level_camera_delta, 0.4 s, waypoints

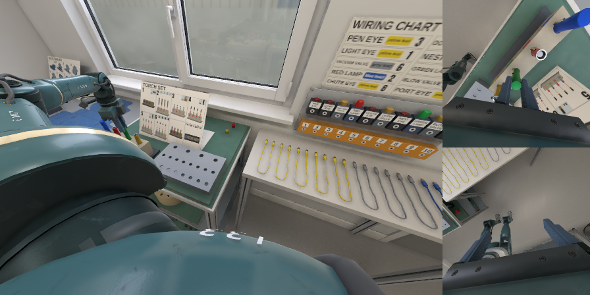R 481 83 -10, 0 100 0, 79 0 -61, 110. L -457 411 555, 0 100 -1, -10 1 100, 20. Base. Head 38 44. Camera 582, 0 70 72, 100 0 0

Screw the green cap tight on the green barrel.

R500500500 L499500499499604499495 B500500500 E499500
